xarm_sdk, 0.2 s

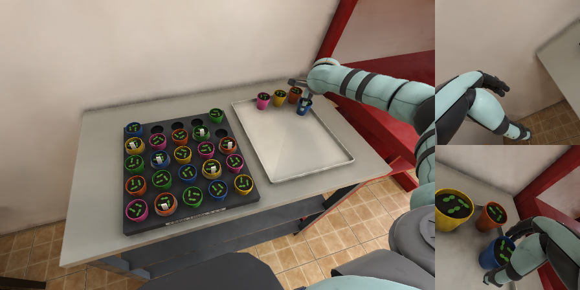R 570 -533 55, 0 0 -100, 68 -73 0, 67, tips 13 0 104, 17 79 105, 3 79 106. L 429 349 263, 0 0 -100, -97 -26 0, 68, tips 13 1 105, 18 -80 106, 3 -80 106. Base. Head -18 48. Camera 106 -24 555, 58 -21 -79, -31 -95 2
right.set_servo_cartesian([570.1, -533.0, 54.6, 179.9, -0.3, 42.7])
right.set_gripper_position(705)
right.move_thumb(13.2, -0.4, 104.5)
right.move_index(17.4, 78.7, 105.4)
right.move_middle(3.1, 79.2, 105.5)
left.set_servo_cartesian([428.5, 348.9, 262.9, -180.0, -0.1, -75.0])
left.set_gripper_position(721)
left.move_thumb(12.8, 1.0, 104.6)
left.move_index(17.6, -80.0, 105.7)
left.move_middle(3.3, -79.9, 105.7)
base.move(0.0, 0.0, 0.0)
head.move(-17.9, 48.0)

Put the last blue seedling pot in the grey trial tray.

right.set_servo_cartesian([570.2, -533.2, 54.7, 179.9, -0.3, 42.7])
right.set_gripper_position(593)
right.move_thumb(12.2, 5.8, 104.5)
right.move_index(17.3, 72.4, 105.4)
right.move_middle(3.1, 73.3, 105.5)
left.set_servo_cartesian([428.4, 349.1, 262.9, -179.9, -0.1, -75.0])
left.set_gripper_position(726)
left.move_index(17.5, -80.2, 105.6)
left.move_middle(3.4, -80.1, 105.7)
base.move(0.1, 0.2, 0.0)
